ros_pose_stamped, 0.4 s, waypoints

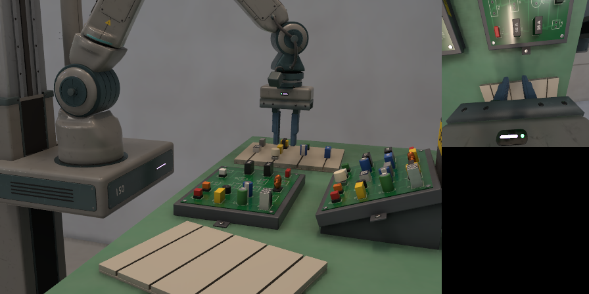R 483 130 79, 0 0 -100, -100 0 0, 28. Camera 699 -937 327, -32 92 -24, 94 33 1
pose: {position: {x: 0.4829, y: 0.1302, z: 0.0794}, orientation: {x: 0.706, y: -0.708, z: -0.002, w: 0.001}}
gripper: {position: 0.0277}

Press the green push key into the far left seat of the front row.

pose: {position: {x: 0.4992, y: 0.2884, z: 0.0762}, orientation: {x: 0.713, y: -0.701, z: -0.003, w: 0.001}}
